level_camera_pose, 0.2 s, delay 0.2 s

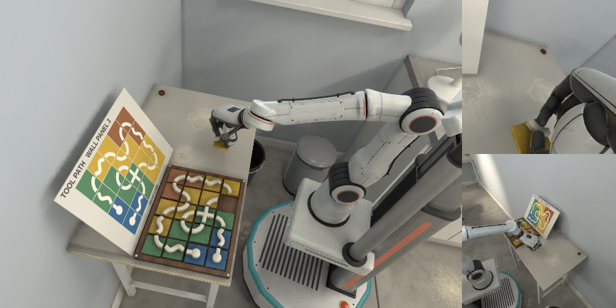R 58 869 784, -5 100 7, -56 -9 82, 0, tips 24 51 154, 26 80 156, 9 63 89, -14 60 80, -31 59 72. Base. Camera 930, 9 77 63, 99 -11 0
R515717446495600507444491582000t500500500i500500500m500500500r500500500l500500500 B500500500

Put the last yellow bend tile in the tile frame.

R518718418497600505443494582000t501506498i501493497m500500501l501500500
